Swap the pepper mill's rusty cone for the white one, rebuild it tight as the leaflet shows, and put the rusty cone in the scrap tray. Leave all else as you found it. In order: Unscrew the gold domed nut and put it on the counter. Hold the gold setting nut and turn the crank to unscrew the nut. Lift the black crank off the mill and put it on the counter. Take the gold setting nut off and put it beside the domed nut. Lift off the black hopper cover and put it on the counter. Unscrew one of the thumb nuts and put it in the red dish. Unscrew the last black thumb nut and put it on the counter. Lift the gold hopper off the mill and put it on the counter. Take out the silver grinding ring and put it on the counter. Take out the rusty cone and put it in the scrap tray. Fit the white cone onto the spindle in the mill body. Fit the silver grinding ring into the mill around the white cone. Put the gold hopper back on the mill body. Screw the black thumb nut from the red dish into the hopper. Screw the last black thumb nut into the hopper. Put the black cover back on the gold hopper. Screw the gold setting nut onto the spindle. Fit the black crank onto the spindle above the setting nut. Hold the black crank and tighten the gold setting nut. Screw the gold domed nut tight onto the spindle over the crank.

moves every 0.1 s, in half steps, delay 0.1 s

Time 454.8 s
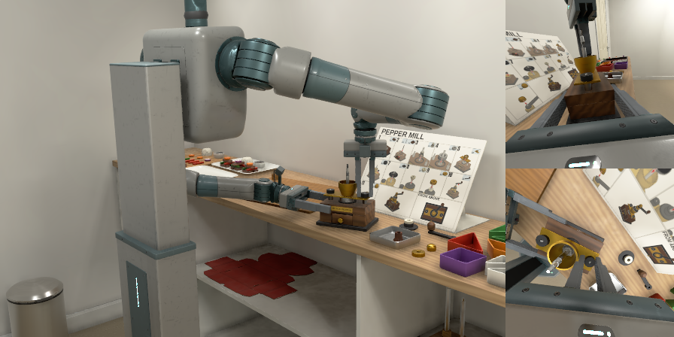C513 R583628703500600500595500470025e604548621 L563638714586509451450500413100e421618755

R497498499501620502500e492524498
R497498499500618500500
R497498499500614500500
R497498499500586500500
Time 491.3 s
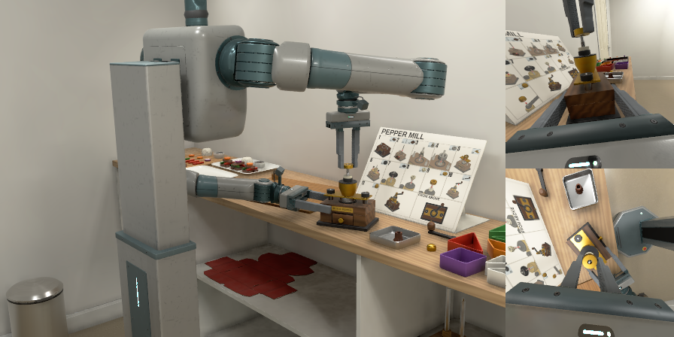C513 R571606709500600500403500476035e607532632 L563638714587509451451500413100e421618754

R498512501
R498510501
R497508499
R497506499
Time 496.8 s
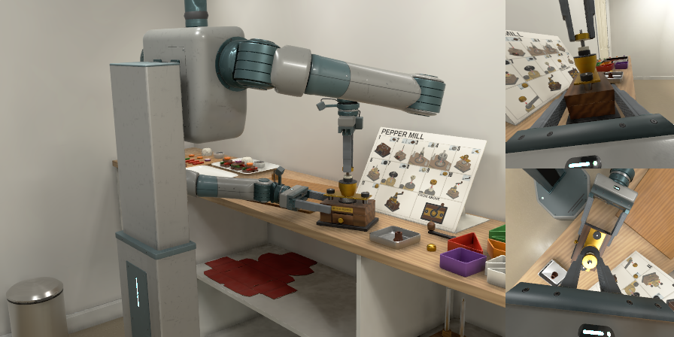C513 R571608709500600500527500596035e605542632 L563638714587509451451500413100e421618755

hold
hold
hold
hold
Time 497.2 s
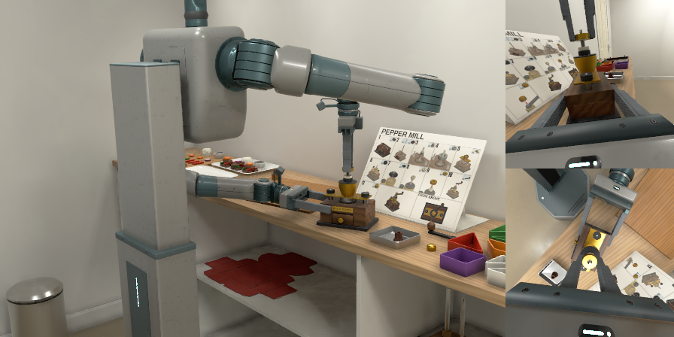C513 R571608709500600500527500596035e605542632 L563638714587509451451500413100e421618755

hold
R498498501
hold
R498500501
hold
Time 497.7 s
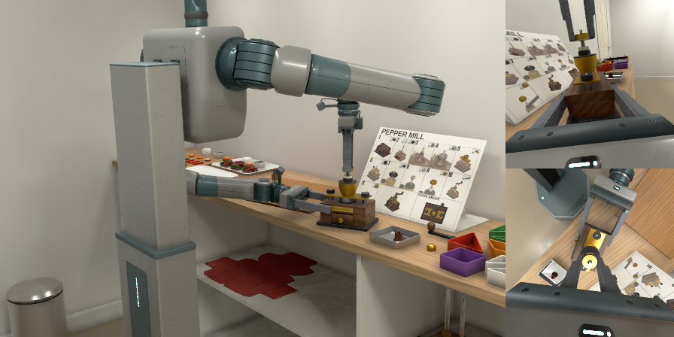C513 R571608709500600500527500596035e605542632 L563638714587509451451500413100e421618755

R498500501
hold
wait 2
R497498499
hold
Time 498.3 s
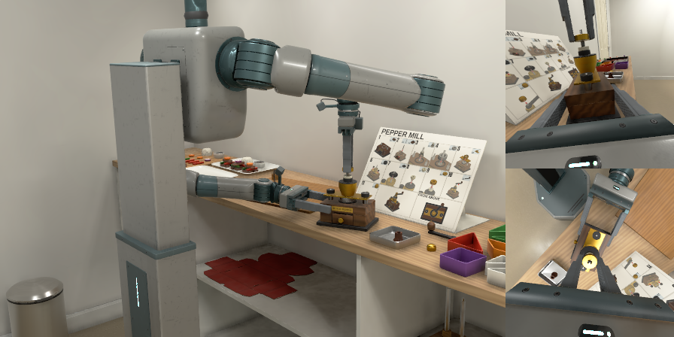C513 R571608710500600500527500596035e605542632 L563638714587509451451500413100e421618755

hold
R495496498
hold
R496498500
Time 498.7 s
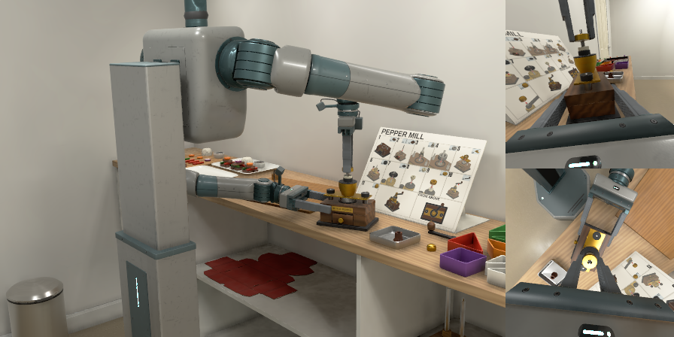C513 R571608710500600500527500596035e605542632 L563638714587509451451500413100e421618755

hold
R497500499
R499502498
R499502498
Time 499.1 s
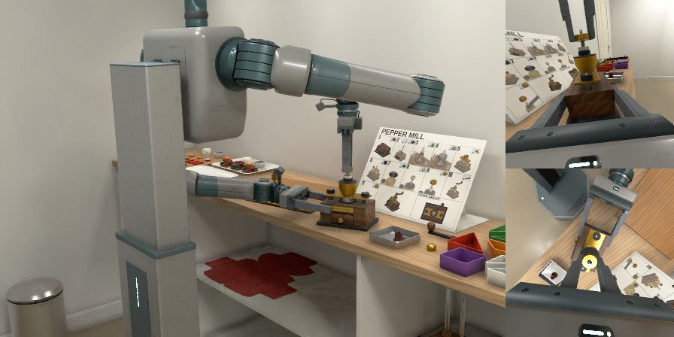C513 R570609710500600500527500596035e605542632 L563638714587509451451500413100e421618755

hold
R497502499
R497504499
hold
hold
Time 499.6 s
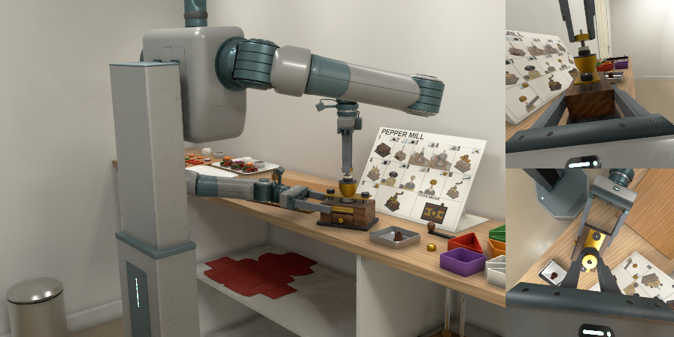C513 R570609710500600500527500596035e605542632 L563638714587509451451500413100e421618755

hold
hold
R499502498500500500514
R499500498500500500509
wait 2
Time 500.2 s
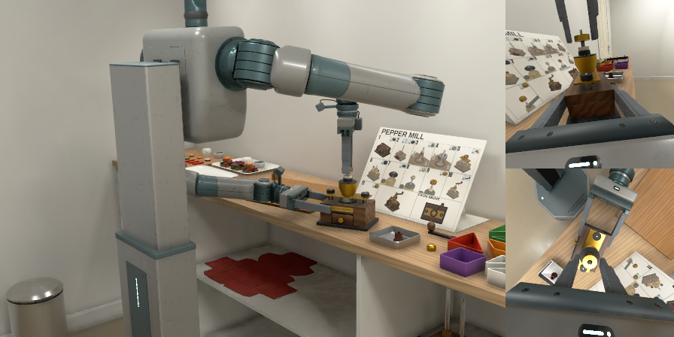C513 R570609710500600500527500596049e605542632 L563638714587509451451500413100e421618755

hold
hold
R499500498500486500500
R501502497500466500500
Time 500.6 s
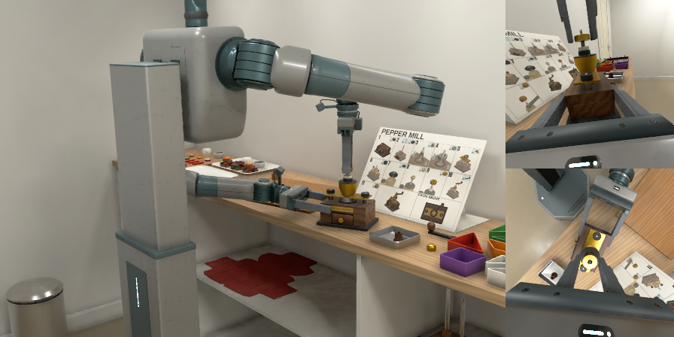C513 R570609710500600500527500596044e605542632 L563638714587509452451500413100e421618755

R501502497500438500500
R501500497500416500500
R499500498500400500500
R498502497500394500500
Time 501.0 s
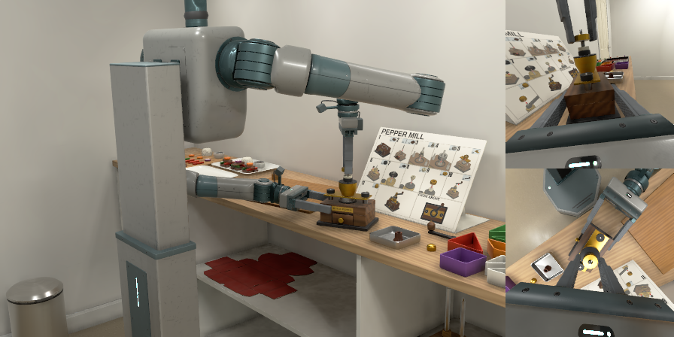C513 R571609709500600500501500600044e605541632 L563638714587509452451500413100e421618755

R499502498500390500500
R497502499502390499500
R497502499502388499500
R497502499500394500500e504480502
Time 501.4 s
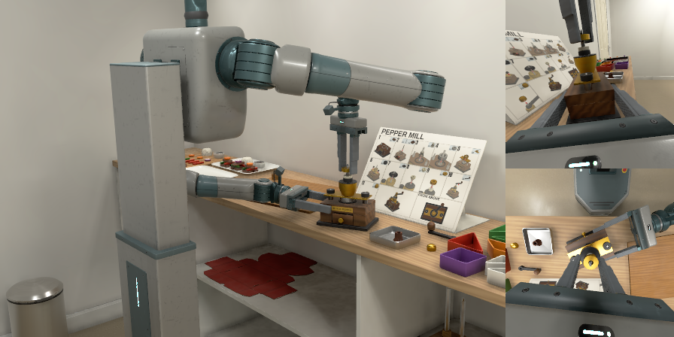C513 R571610709500600500446500584044e606539632 L563638714587509452451500413100e421618755

R497500499500422500500
hold
hold
R499498498500494500500
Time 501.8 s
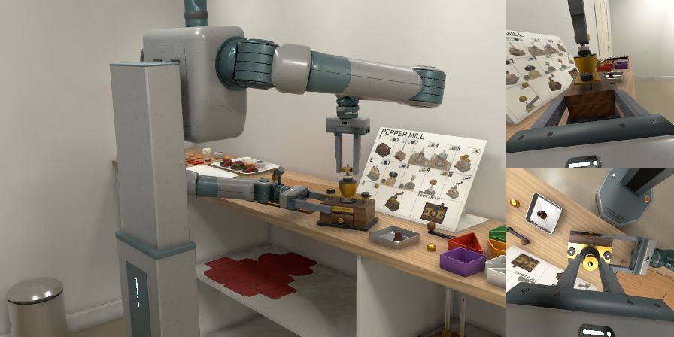C513 R571610709500600500414500550044e606537632 L563638714587509451451500413100e421618755

hold
hold
hold
hold
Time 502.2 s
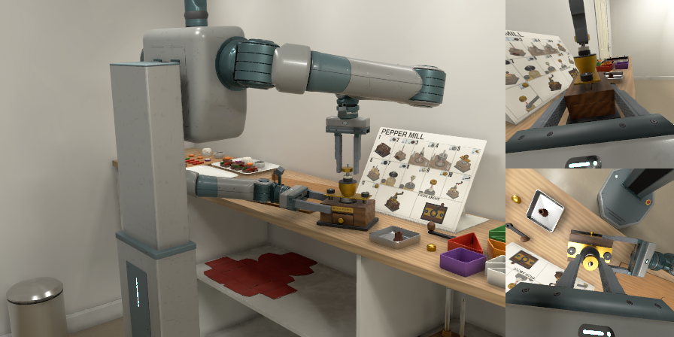C513 R571610709500600500412500548044e606537632 L563638714587509452451500413100e421618755

R501498497
R502498496
hold
hold
R502498499
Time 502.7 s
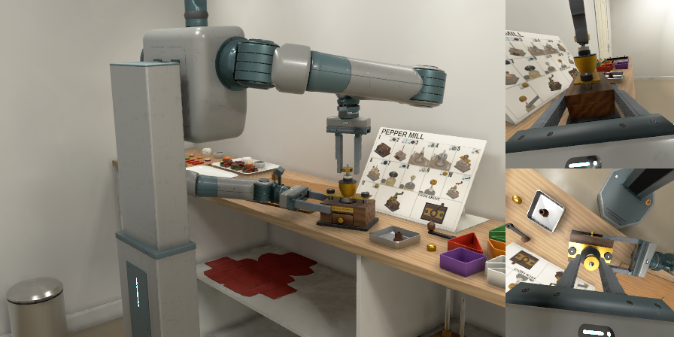C513 R571610709500600500412500548044e606537632 L563638714587509451451500413100e421618755

hold
hold
hold
R499498498
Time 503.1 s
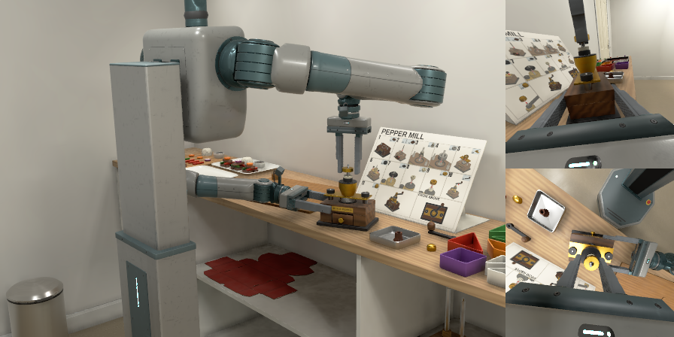C513 R572610709500600500412500548044e606536632 L563638714587509452451500413100e421618755

hold
hold
R499500498
hold
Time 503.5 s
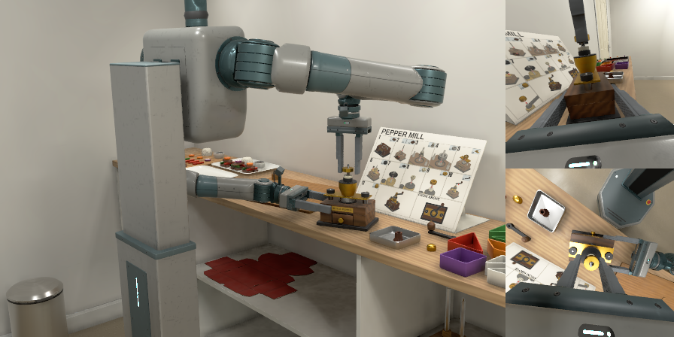C513 R572610709500600500412500548044e606536632 L563638714587509452451500413100e421618755

R501500497
hold
hold
R500498500
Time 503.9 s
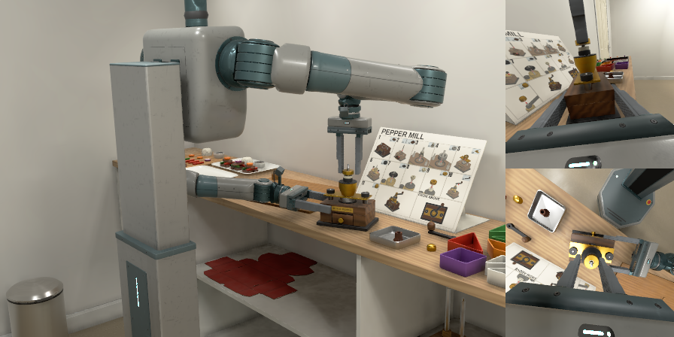C513 R572610708500600500412500548044e606537631 L563638714587509452451500413100e421618755

R500498500
hold
R499498498
hold
hold
